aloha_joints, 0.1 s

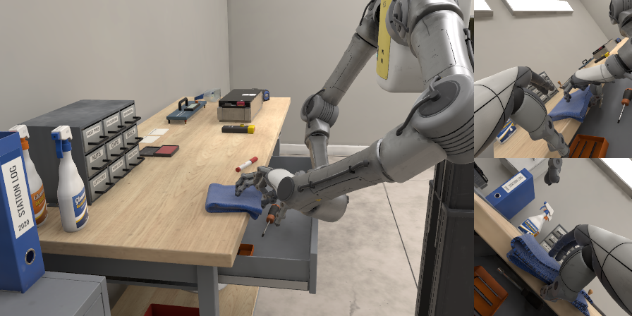R joints 34 8 -104 75 -55 -88 109, 484 106 163, 78 1 -63, 60 25 76, 58, tips 12 13 134, 25 87 136, 7 87 135, -11 44 71. L joints -2 72 -42 110 -159 -24 -153, 402 251 228, 44 -51 -74, -49 56 -67, 104, tips 9 9 133, 26 -110 135, 7 -112 135, -11 -44 71. Torso joints 924. Camera 282 1288 688, 18 -93 -32, -98 -18 -3
[-0.041, 1.259, -0.732, 1.914, -2.776, -0.413, -2.665, 1.00, 0.009, 0.009, 0.133, 0.026, -0.110, 0.135, 0.007, -0.112, 0.135, -0.011, -0.044, 0.071, 0.597, 0.148, -1.814, 1.313, -0.953, -1.541, 1.905, 0.55, 0.012, 0.013, 0.134, 0.025, 0.087, 0.136, 0.007, 0.087, 0.135, -0.011, 0.044, 0.071, 0.924]

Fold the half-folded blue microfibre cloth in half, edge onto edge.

[-0.038, 1.212, -0.733, 1.900, -2.768, -0.393, -2.666, 0.85, 0.010, 0.000, 0.134, 0.026, -0.099, 0.136, 0.007, -0.102, 0.135, -0.011, -0.044, 0.072, 0.592, 0.173, -1.819, 1.344, -0.969, -1.526, 1.940, 0.50, 0.013, 0.020, 0.134, 0.025, 0.084, 0.136, 0.007, 0.084, 0.135, -0.011, 0.044, 0.069, 0.924]
